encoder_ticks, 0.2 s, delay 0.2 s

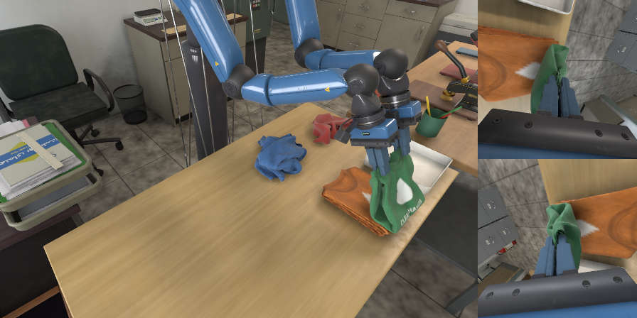R joints -17 25 86 -5 -81 -72, 668 -58 188, 50 6 -86, -86 4 -50, 7. L joints -18 26 85 -5 -81 -72, 670 51 189, 50 -6 -86, 86 3 50, 7. Torso joints 747. Base. Camera 794 -645 650, -55 50 -66, 67 74 0
1855,2335,3028,1987,1123,1225,7,1849,2344,3017,1987,1124,1224,7,747,0,0,2048

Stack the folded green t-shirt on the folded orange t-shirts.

1847,2275,3052,1996,1127,1236,6,1839,2283,3042,1993,1129,1235,4,747,0,0,2048
